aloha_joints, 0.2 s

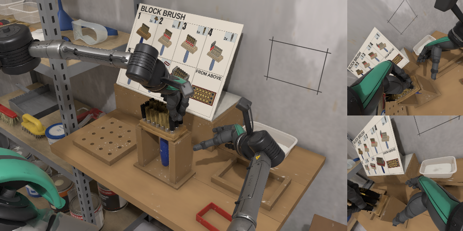R joints 57 47 -44 76 -71 55 -158, 614 -166 147, -19 86 -47, 98 13 -17, 96, tips 15 -12 123, 21 106 124, 4 106 125, -12 107 122, -28 104 102. L joints 108 1 -91 79 57 -89 75, 556 -104 227, 8 13 -99, -100 0 -8, 0, tips 16 -43 124, 24 -50 125, 5 -46 121, -10 -40 59, -21 -40 54. Torso joints 231. Base. Camera -27 -575 692, 66 54 -53, 63 -78 -1
[1.882, 0.025, -1.580, 1.381, 1.001, -1.557, 1.317, 0.00, 0.016, -0.043, 0.124, 0.024, -0.050, 0.125, 0.005, -0.046, 0.121, -0.010, -0.040, 0.059, -0.021, -0.040, 0.054, 0.998, 0.817, -0.761, 1.320, -1.234, 0.955, -2.754, 1.00, 0.015, -0.012, 0.123, 0.021, 0.106, 0.124, 0.004, 0.106, 0.125, -0.012, 0.107, 0.122, -0.028, 0.104, 0.102, 0.231, 0.000, 0.000, 0.000]

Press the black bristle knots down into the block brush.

[1.889, 0.030, -1.568, 1.383, 1.011, -1.569, 1.308, 0.00, 0.016, -0.053, 0.120, 0.022, -0.045, 0.124, 0.005, -0.046, 0.122, -0.010, -0.041, 0.058, -0.021, -0.041, 0.052, 1.000, 0.817, -0.762, 1.321, -1.235, 0.955, -2.752, 1.00, 0.015, -0.012, 0.123, 0.021, 0.106, 0.124, 0.004, 0.106, 0.125, -0.013, 0.107, 0.122, -0.028, 0.104, 0.102, 0.231, 0.000, 0.000, 0.000]
